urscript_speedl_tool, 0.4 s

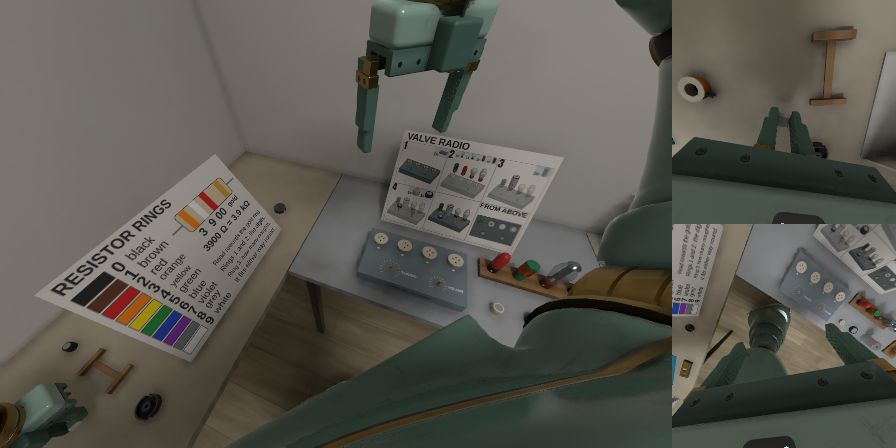R 90 146 281, 0 100 0, 91 0 41, 110. L -498 558 -15, -9 99 7, 60 0 80, 17. Base. Camera 609, 0 77 64, 100 0 0

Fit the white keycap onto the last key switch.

speedl(in_tool([0.000, 0.000, 0.000, 0.00, 0.00, 0.00]), a=5) # right
rq_move(0) # right
speedl(in_tool([-0.004, -0.008, -0.028, 0.00, 0.00, 0.05]), a=5) # left
rq_move(224) # left
set_base([0.000, 0.000, 0.000])
